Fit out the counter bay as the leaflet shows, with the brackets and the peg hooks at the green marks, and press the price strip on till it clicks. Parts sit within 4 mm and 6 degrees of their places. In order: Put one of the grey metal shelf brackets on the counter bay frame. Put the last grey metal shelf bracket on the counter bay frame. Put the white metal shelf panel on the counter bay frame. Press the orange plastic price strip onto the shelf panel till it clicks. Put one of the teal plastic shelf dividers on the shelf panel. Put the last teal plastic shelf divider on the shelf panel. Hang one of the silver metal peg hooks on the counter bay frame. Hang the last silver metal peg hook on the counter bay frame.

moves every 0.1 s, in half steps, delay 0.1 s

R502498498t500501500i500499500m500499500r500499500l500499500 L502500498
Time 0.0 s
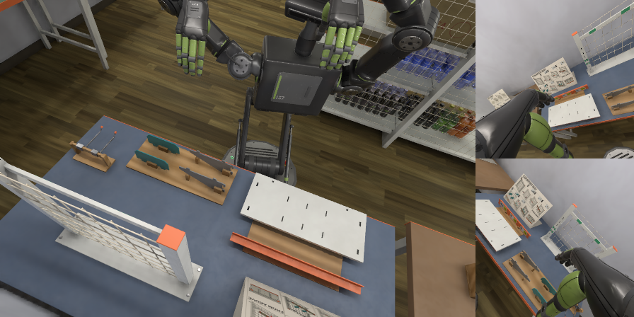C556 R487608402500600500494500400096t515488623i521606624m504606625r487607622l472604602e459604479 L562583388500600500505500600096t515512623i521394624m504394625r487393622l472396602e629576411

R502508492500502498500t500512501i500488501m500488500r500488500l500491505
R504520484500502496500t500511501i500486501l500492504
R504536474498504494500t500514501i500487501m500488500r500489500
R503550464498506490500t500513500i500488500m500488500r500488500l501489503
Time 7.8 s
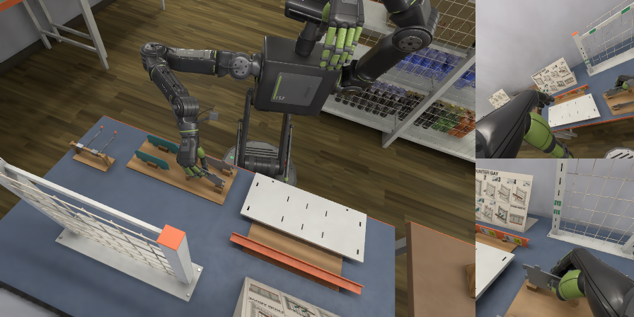C556 R493683355547587482464500407000t516539624i522552626m504551625r488549621l472548609e441647453 L562583388500600500505500600096t515512623i521394624m504394625r487393622l472396602e629576411

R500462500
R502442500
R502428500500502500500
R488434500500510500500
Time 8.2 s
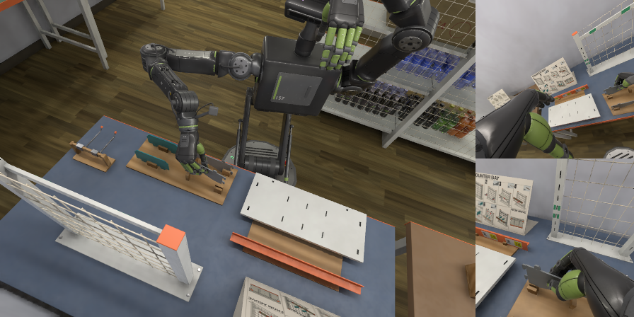C556 R493676355547586482464500407000t516539624i523552626m504551625r488549621l472548609e441648452 L562583388500600500505500600096t515512623i521394624m504394625r487393622l472396602e629576411

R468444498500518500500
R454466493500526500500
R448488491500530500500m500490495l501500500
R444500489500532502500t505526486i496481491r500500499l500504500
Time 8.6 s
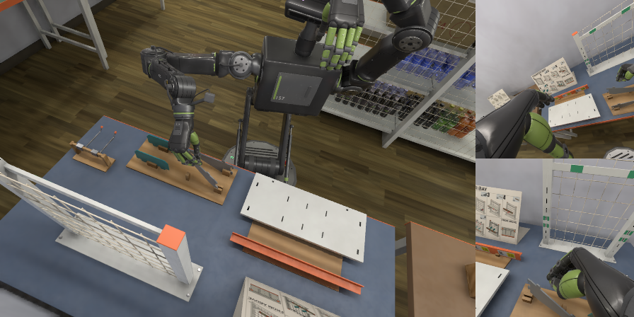C556 R485664354544586475450500413000t514547621i523550625m504549624r488546620l473548609e441647451 L562583388500600500505500600096t515512623i521394624m504394625r487393622l472396602e629576411

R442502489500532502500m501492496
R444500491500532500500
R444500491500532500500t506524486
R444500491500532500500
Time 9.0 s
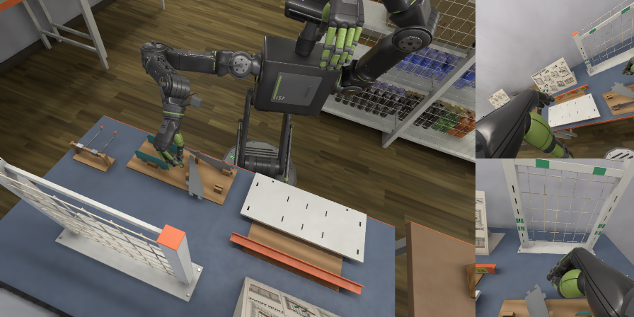C556 R472664351536586465431500428000t514549621i522550625m503549624r488546619l473552609e441645453 L562583388500600500505500600096t515512623i521394624m504394625r487393622l472396602e629576411

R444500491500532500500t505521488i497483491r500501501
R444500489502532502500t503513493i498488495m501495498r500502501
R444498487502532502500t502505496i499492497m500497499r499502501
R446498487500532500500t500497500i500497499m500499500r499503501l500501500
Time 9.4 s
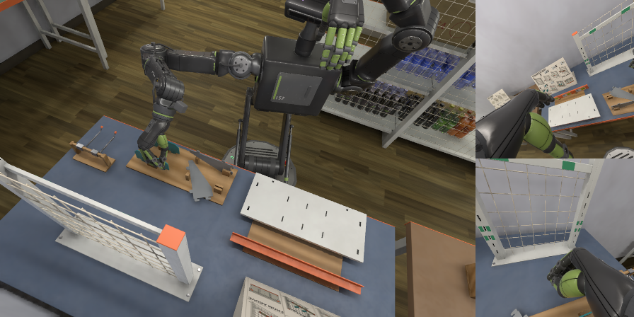C556 R459665349527587458416500446000t514549621i523551626m504549625r488548620l473552609e441650449 L562583388500600500505500600096t515512623i521394624m504394625r487393622l472396602e629576411

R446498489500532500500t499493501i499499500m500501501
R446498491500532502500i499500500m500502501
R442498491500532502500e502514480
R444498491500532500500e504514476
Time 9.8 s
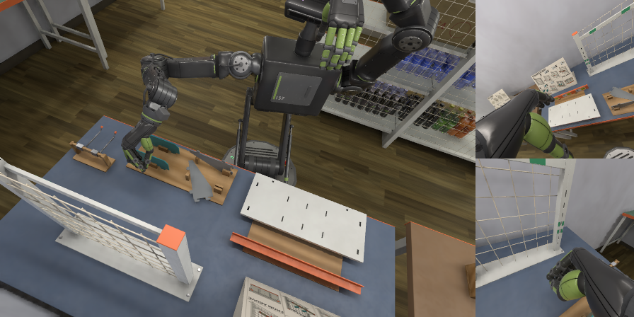C556 R445665346516587453405500468000t514544621i523550626m504549625r487550621l473553609e442654444 L562583388500600500505500600096t515512623i521394624m504394625r487393622l472396602e629576411

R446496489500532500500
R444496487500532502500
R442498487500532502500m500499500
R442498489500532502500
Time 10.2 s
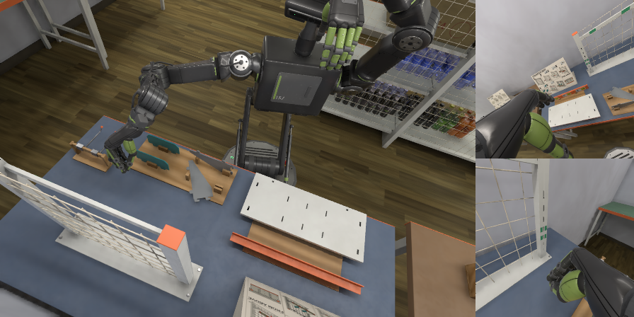C556 R432665344504587450400500492000t513542622i522549625m503551626r487550621l473553609e444659436 L562584388500600500505500600096t515512623i521394624m504394625r487393622l472396602e629576411

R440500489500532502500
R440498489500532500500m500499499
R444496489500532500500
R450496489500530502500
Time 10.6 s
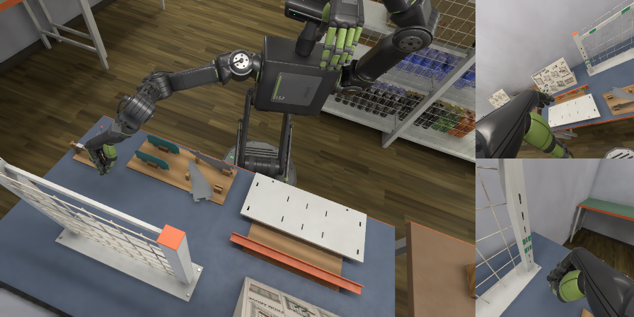C556 R418665341493587451401501516000t513542622i522549625m503550625r487550621l473553609e447661426 L562583388500600500505500600096t515512623i521394624m504394625r487393622l472396602e629576411

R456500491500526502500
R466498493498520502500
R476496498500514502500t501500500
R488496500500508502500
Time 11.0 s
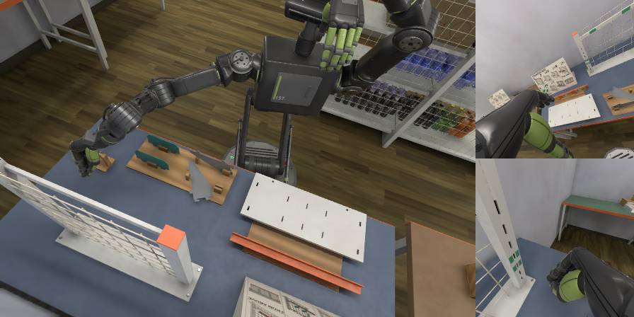C556 R409665339484587453405500532000t513542622i522549625m503550625r487550621l473553609e449660421 L562584387500600500505500600096t515512623i521394624m504394625r487393622l472396602e629576411

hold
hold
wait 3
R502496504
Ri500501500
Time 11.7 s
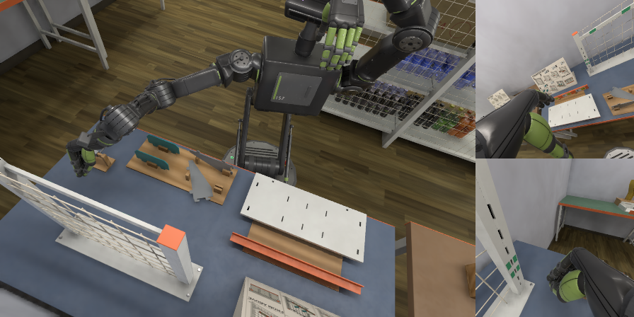C556 R407665339482587453406500535000t513542622i522549625m503550625r487550621l473553609e450660420 L562584387500600500505500600096t515512623i521394624m504394625r487393622l472396602e629576411

hold
hold
Rt501499501i501503501
Rt501488503i502516504m500508502r501497497l500499500
Rt499473504i503535505m499525505r503487483l505492493
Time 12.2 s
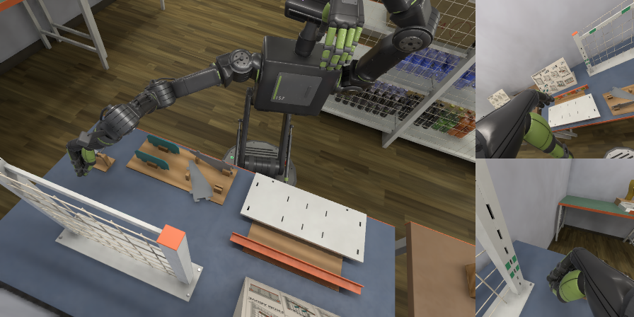C556 R407665339482587453406500535000t513539623i523551626m503551626r488549620l473553609e450660420 L562584387500600500505500600096t515512623i521394624m504394625r487393622l472396602e629576411

Rt501455501i502547501m501541503r503484462l509483475
Rt502461499i501541496m502546498r502494454l507486459
Rm504532495r500504467l501498463
Rt501489498i500512497r499506485l499502479
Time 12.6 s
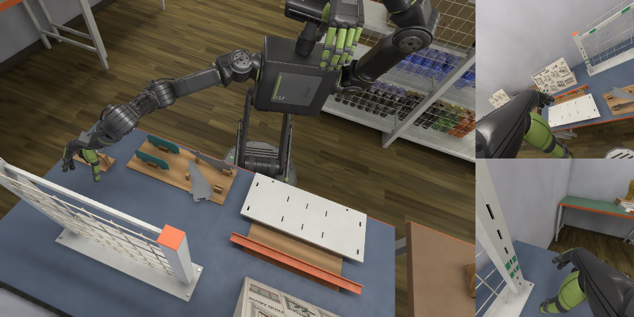C556 R407665339482587453406500535093t515493624i525601626m505601627r491538571l480536569e450660420 L562584387500600500505500600096t515512623i521394624m504394625r487393622l472396602e629576411

Rt500494498
Rt500497499i499501499m500502500l500500498
Rr500500499l500500498
hold
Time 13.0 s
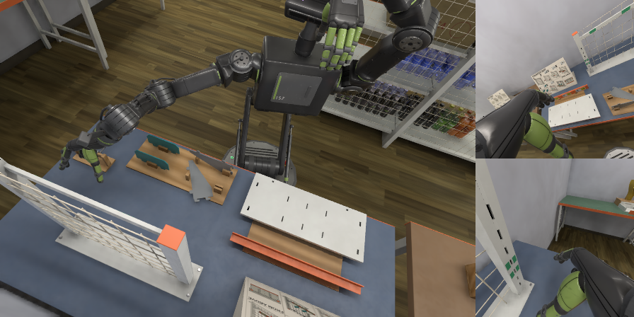C556 R407665339482587453406500535096t515488623i524603625m506606625r490540567l479538562e450660420 L562584387500600500505500600096t515512623i521394624m504394625r487393622l472396602e629576411

Rl500500498
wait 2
Rl500501499
R506496502500498500500t500515502i500493500m500490500
R516498506502494500500t500517502i500491500m500488500
R528498512502488500500t500515501m500488500
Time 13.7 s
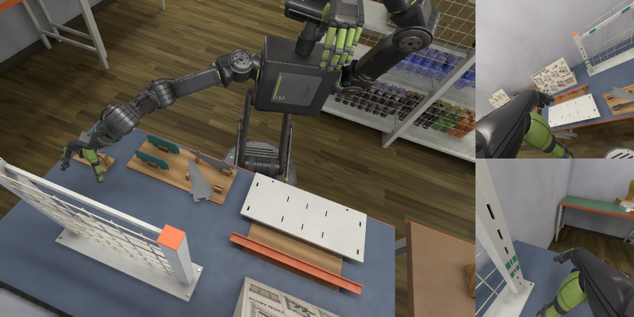C556 R408665340483587453406500534089t515496624i524597626m506601625r490540567l479539559e450660421 L562584387500600500505500600096t515512623i521394624m504394625r487393622l472396602e629576411

R540496517504480502500t500511500i500492499m500488500
R550496521506474502500t500511500i500490500m500488500
R558500525506470502500t500513500i500490500m500488500e481494550
R560500525508468502500t500511500i500489500m500488500e481486552
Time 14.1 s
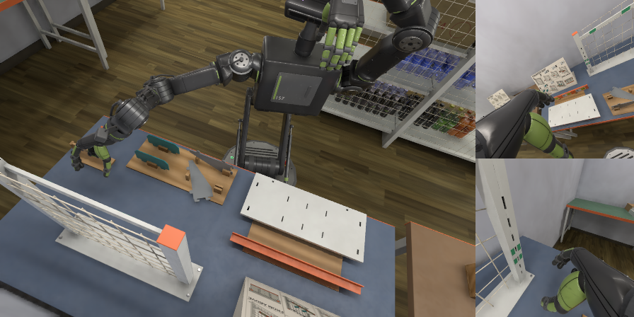C556 R417665343489588454402497519059t515512625i523585626m506585625r490540567l479539559e446660429 L562584387500600500505500600096t515512623i521394624m504394625r487393622l472396602e629576411

R562498525508468502500i500489500m500489500
R564500525508468502500t501504499i500497499m500497499r500500499
R566502525508468502500t500499500i500497500m500498500
R566500525508468500500t500506499i500495499m500496499
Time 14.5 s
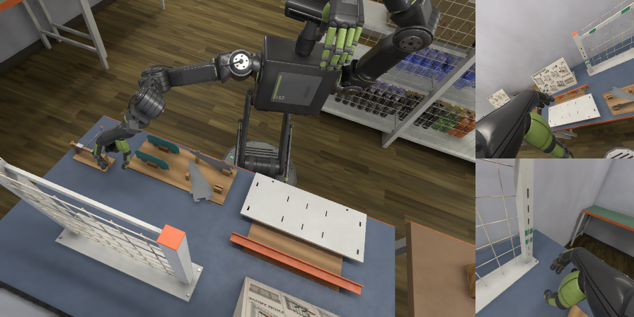C556 R431666349497591458400494495039t515521624i523575625m506575625r490540566l479539559e443657439 L562584388500600500505500600096t515512623i521394624m504394625r487393622l472396602e629576411

R564496523508468500500t500501500i500498500m500498500
R562496523508468502500t500507499i500497500m500497500
R562496521508468502500t500498500i500501500m500500501
R562496521508468502500
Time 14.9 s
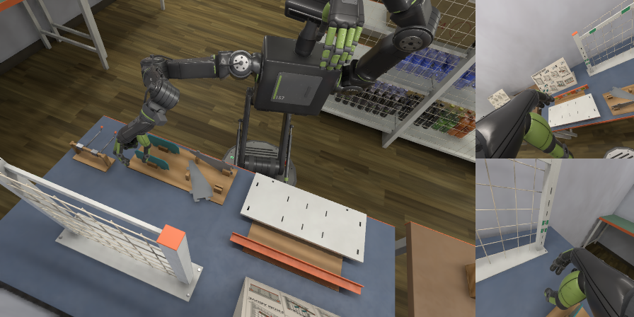C556 R445666354505593463405494471032t515525624i524572625m506572625r490540566l479539559e442652446 L562583388500600500505500600096t515512623i521394624m504394625r487393622l472396602e629576411

R564496523508468502500i500501500
R564498523508468502500
R564498521506468502500
R564500521506468500500
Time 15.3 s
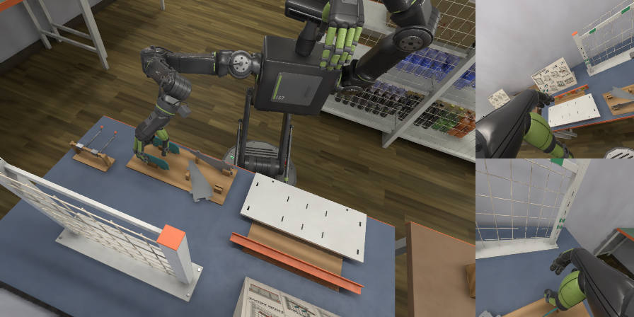C556 R457666359511595470413494451036t515522624i524573625m506572626r490540566l479539559e441648450 L562583388500600500505500600096t515512623i521394624m504394625r487393622l472396602e629576411

R564500521508468500500
R564500521508468502500
R566500523508468502500
R566500523508468502500
